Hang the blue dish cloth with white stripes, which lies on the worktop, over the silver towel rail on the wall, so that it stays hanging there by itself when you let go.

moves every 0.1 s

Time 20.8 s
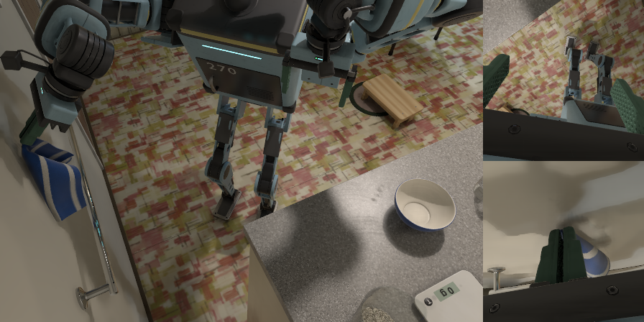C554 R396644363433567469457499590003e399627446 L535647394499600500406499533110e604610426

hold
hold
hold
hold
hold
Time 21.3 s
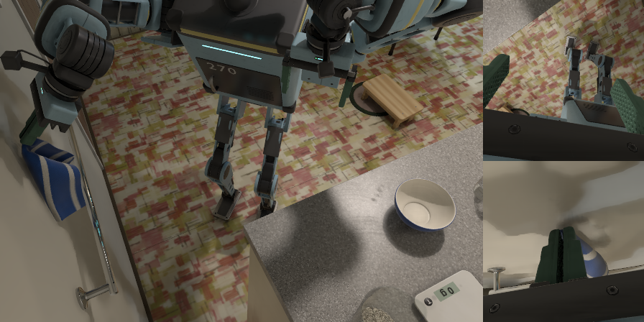C554 R396644363433567469457499590003e399627446 L535647394499600500406499533110e604610426

hold
hold
hold
hold
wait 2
R497500504500503500500
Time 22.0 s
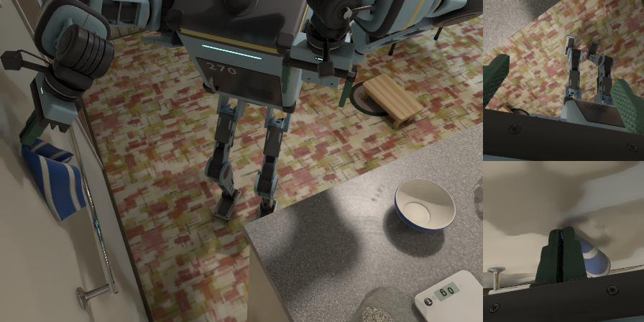C554 R396644363433567469457499590003e399627446 L535647394499600500406499533110e604610426

R495499508499506500500
R493499511499509500500
R492499513500510500500
R492499513500511500500e502495503
R492499513500511500500e504491505
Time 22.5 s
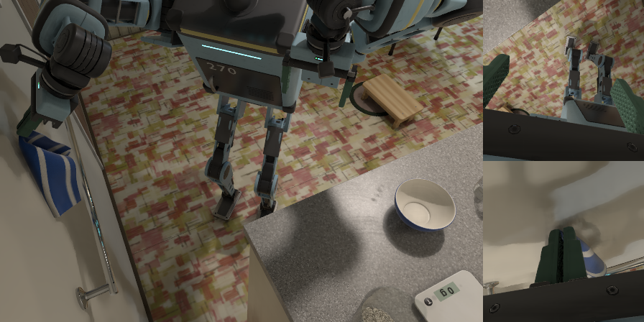C554 R392644368429567477470500595003e399626447 L535647394499600500406499533110e604610426

R492499514500511500500e503492504
R493499514500510500500e502493504
R493499512500509500500e502493504
R495500509500507500500e502495503
R498499505500504500500
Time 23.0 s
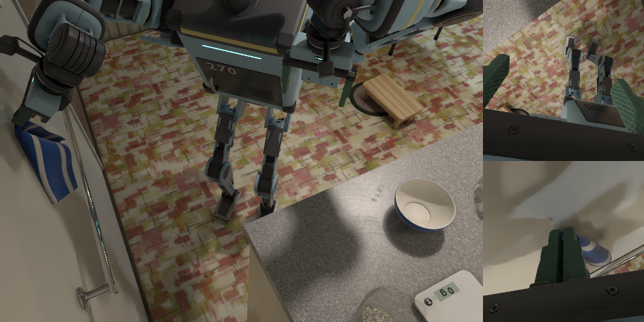C554 R388643375426567491489501599003e400622449 L535647394499600500406499533110e604610426

hold
hold
hold
hold
hold
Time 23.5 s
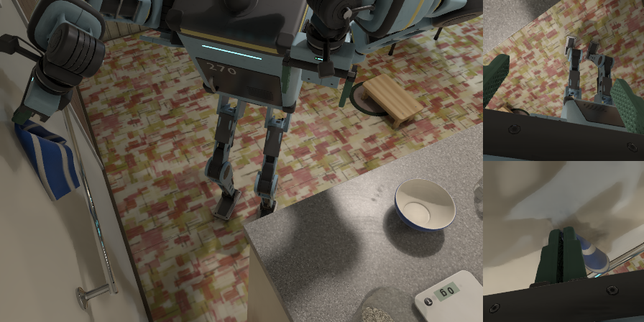C554 R388643376426567492490500600003e400622449 L535647394499600500406499533110e604610426

hold
hold
hold
hold
hold
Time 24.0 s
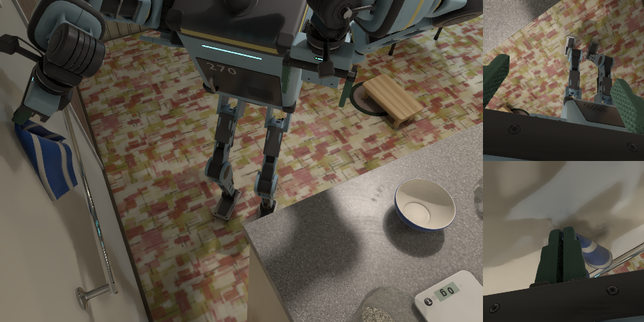C554 R388643376426567492490500600003e400622449 L535647394499600500406499533110e604610426

hold
hold
hold
hold
hold
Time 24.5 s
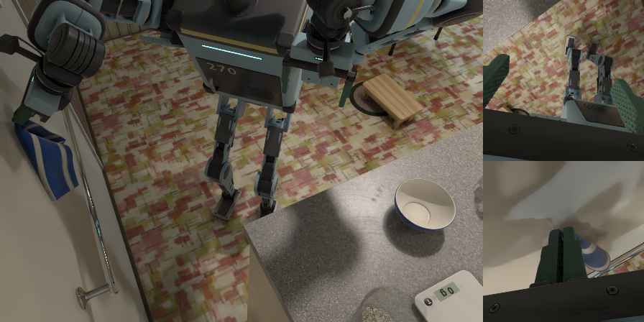C554 R388643376426567492490500600003e400622449 L535647394499600500406499533110e604610426

hold
hold
hold
hold
R499509500500501500500
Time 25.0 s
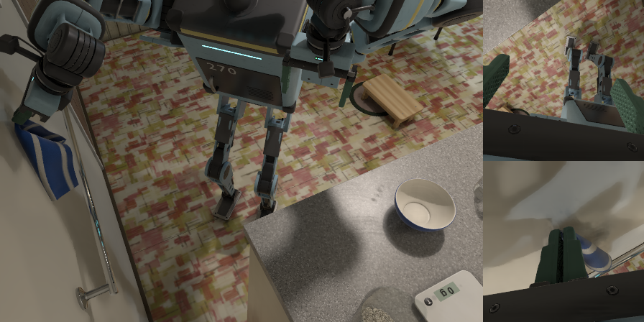C554 R388643376426567492490501600003e400622449 L535647394499600500406499533110e604610426

R499519500e496502501
R499527500e496501502
R500530501e493505501
R500534501e491511498
R500535500500499499500e490512498
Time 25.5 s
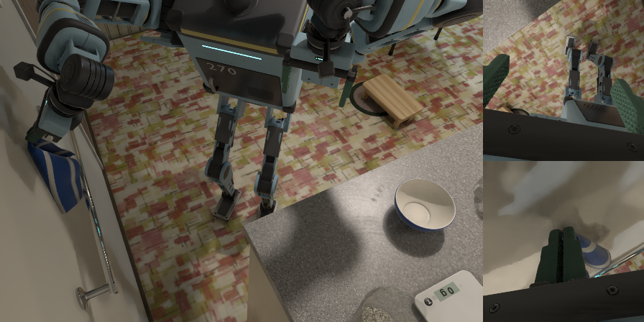C554 R388660376426567493491500600003e397625449 L535647394499600500406499533110e604610426

R500537500501497500500
R499538500500494500500
R500541500500492500500
R501541501500491499500
R508536504500492499500
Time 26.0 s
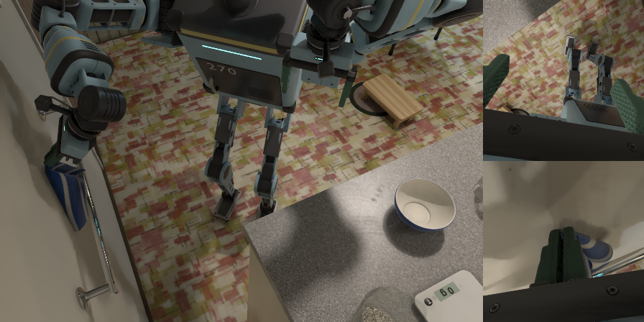C554 R388681376428567484478500598003e390633450 L535647394499600500406499533110e604610426

R515528508500494500500
R523515511
R528505513500499500500
R530502514
R529505515
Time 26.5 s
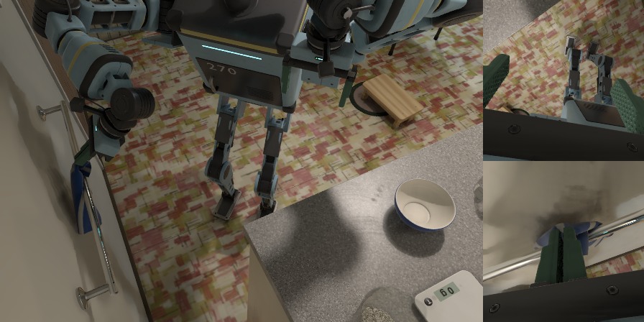C554 R402687383428567480474500596003e390634449 L535647394499600500406499533110e604610426

R527510513e512495493
R524515511e515490494
R520518509e514494493
R517521509
R513524507
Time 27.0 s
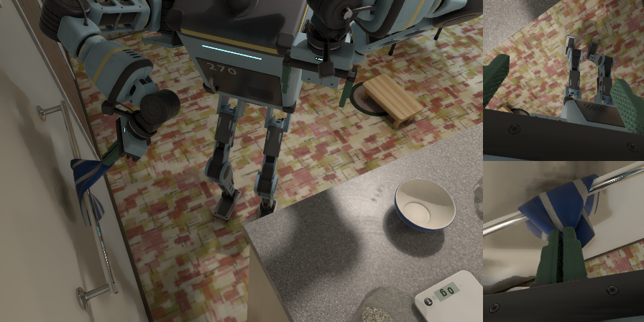C554 R414697388428567480474500597003e397632444 L535647394499600500406499533110e604610425

R509525505
R504524502
R500523500
R497523498
R496523498
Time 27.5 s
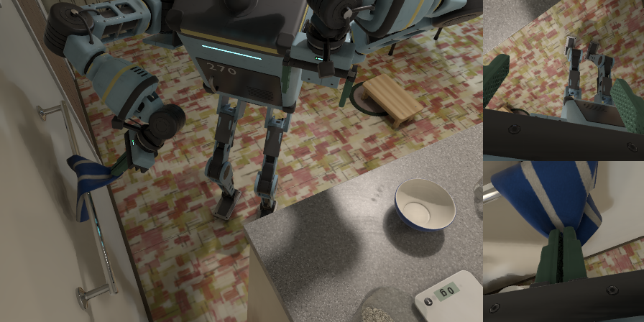C554 R415709389428567481474500597003e398639440 L535647394499600500406499533110e604610426

R496520498
R496517498
R498511499
hold
hold
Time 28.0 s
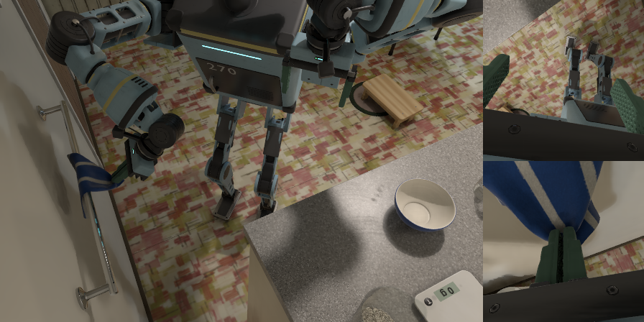C554 R413716388428567481474500597003e398644438 L535647394499600500406499533110e604610426

hold
hold
hold
hold
hold
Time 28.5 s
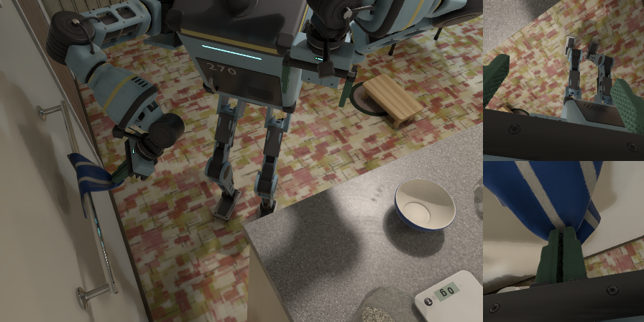C554 R413716388428567481474500597003e398644438 L535647394499600500406499533110e604610426

hold
hold
hold
hold
hold
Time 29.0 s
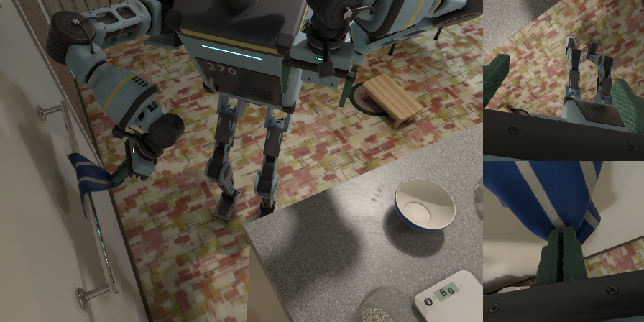C554 R413716388428567481474500597003e398644438 L535647394499600500406499533110e604610426

hold
R494505497
R489509494
R486510493
R487508493
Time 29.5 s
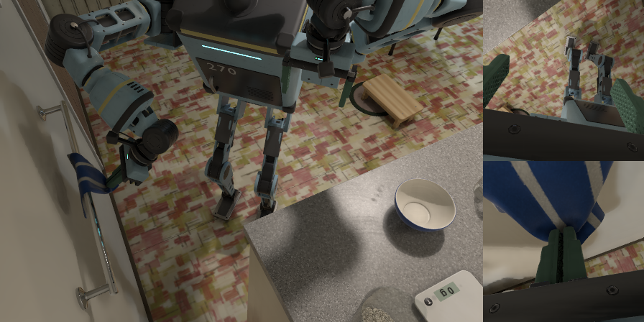C554 R409719386428567481474500597003e396646438 L535647394499600500406499533110e604610426

R492504496500499500500
hold
hold
R500500500
hold
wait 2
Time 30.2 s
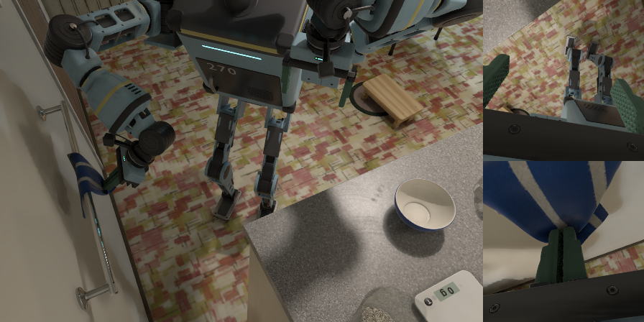C554 R407720385428567480473500596003e395646439 L535647394499600500406499533110e604610426

R500500500500500500515
R502500500
R504499501500500499527
R508496502
R512493504500500500519
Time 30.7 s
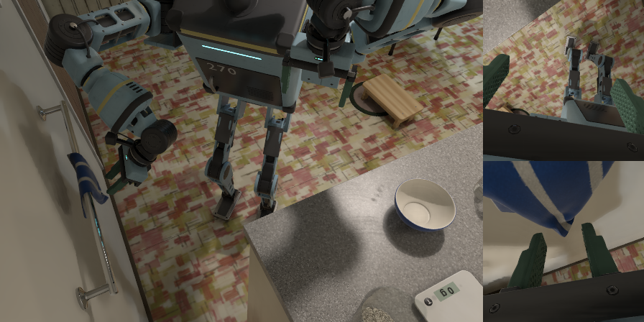C554 R410719385429568480473500596046e396646439 L535647394499600500406499533110e604610426

R520489506
R526485507500500500513
R530482508
R532479510500500500520e520485495
R534476510e527477496
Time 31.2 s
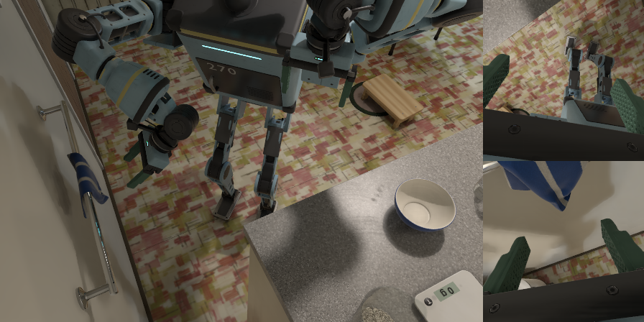C554 R425709390429567480473500596083e403640436 L535647394499600500406499533110e604610426

R536473510500501500524e531473498
R536472510e533471501
R533475510501500500513e531474503
R526479507e523480504
R518486505
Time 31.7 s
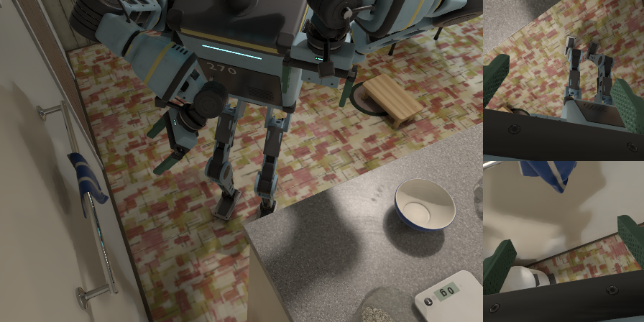C554 R442696394429567480473500596110e419627437 L535647394499600500406499533110e604610426

R509493503
hold
hold
hold
hold
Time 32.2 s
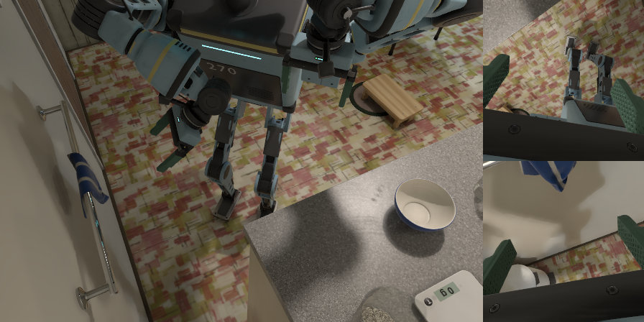C554 R443695395429567480473500596110e421626437 L535647394499600500406499533110e604610426

hold
hold
hold
hold
hold
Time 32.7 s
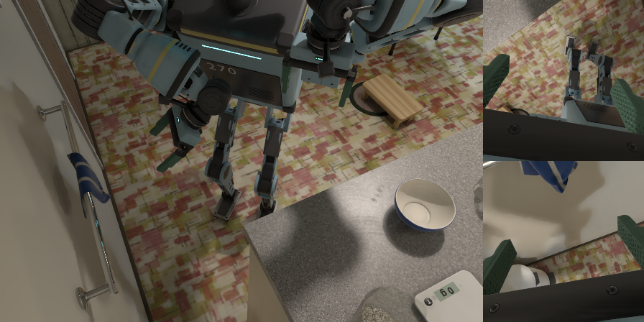C554 R443695395429567480473500596110e421626437 L535647394499600500406499533110e604610426

hold
hold
hold
hold
hold
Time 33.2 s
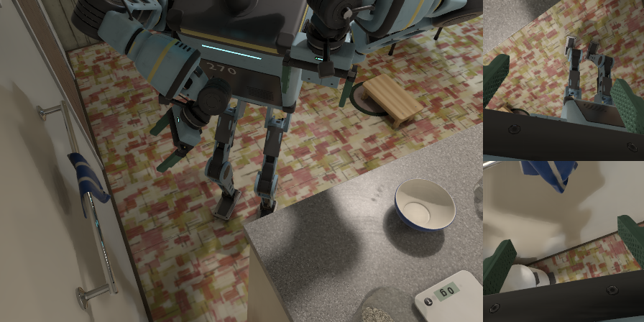C554 R443695395429567480473500596110e421626437 L535647394499600500406499533110e604610426

hold
hold
hold
hold
hold
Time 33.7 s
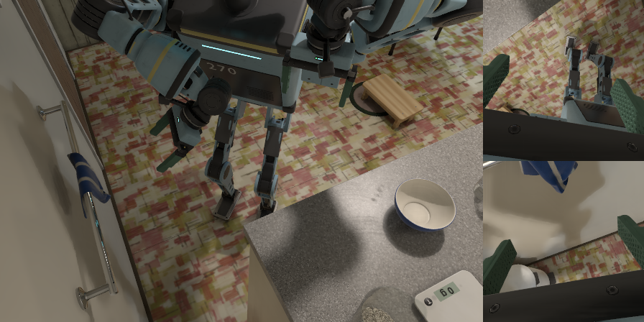C554 R443695395429567480473500596110e421626437 L535647394499600500406499533110e604610426

done
